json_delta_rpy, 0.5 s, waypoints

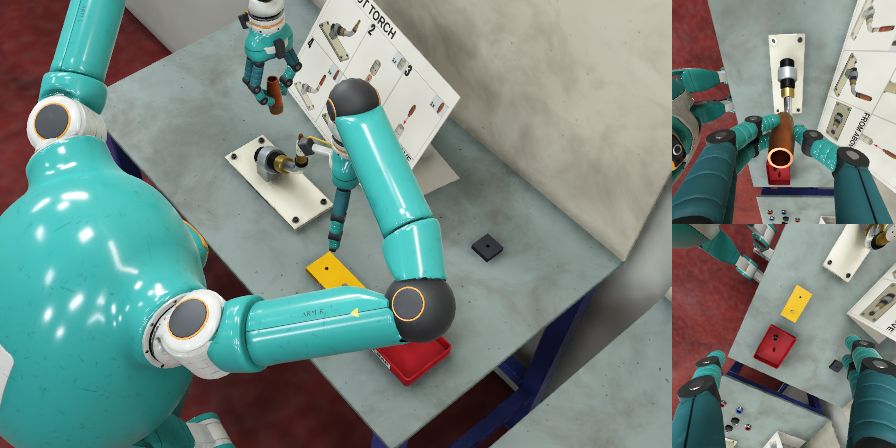R 387 -153 1105, 0 -1 -100, 80 60 -1, 126, tips 0 -75 146, 12 74 147, -12 74 147. L 435 150 1079, -2 -11 -99, 100 0 -2, 13, tips 0 16 145, 12 -12 146, -12 -16 146. Base. Camera -132 -826 2233, 35 47 -81, 82 -57 2

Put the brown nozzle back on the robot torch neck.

{"right": {"position": {"x": -0.2, "y": 0.0, "z": 0.3}, "rotation": {"roll": 0.1, "pitch": 0.0, "yaw": 0.0}, "thumb": {"thumb_x": 0.0, "thumb_y": 0.9, "thumb_z": 0.0}, "index": {"index_x": 0.0, "index_y": -0.1, "index_z": 0.1}, "middle": {"middle_x": 0.0, "middle_y": -0.1, "middle_z": 0.1}}, "left": {"position": {"x": 11.7, "y": -59.9, "z": 0.7}, "rotation": {"roll": 5.6, "pitch": 0.5, "yaw": 0.0}, "grip": 0.00, "thumb": {"thumb_x": 0.0, "thumb_y": -30.7, "thumb_z": -17.8}, "index": {"index_x": 0.0, "index_y": 21.9, "index_z": -11.0}, "middle": {"middle_x": 0.0, "middle_y": 28.1, "middle_z": -14.1}}}
